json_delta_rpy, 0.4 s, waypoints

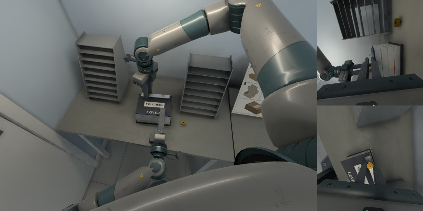R 589 -120 120, 0 0 -100, 63 -78 0, 24. L 464 -157 110, 92 -40 1, 1 -1 -100, 10. Base. Camera 121 -23 708, 53 -18 -83, -31 -95 0

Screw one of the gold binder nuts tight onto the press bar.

{"right": {"position": {"x": 0.4, "y": 1.5, "z": -0.1}, "rotation": {"roll": -0.1, "pitch": 0.1, "yaw": -57.2}, "grip": 0.15}, "left": {"position": {"x": -0.2, "y": 0.3, "z": -3.5}, "rotation": {"roll": 0.2, "pitch": 0.5, "yaw": 0.0}, "grip": 0.09}}
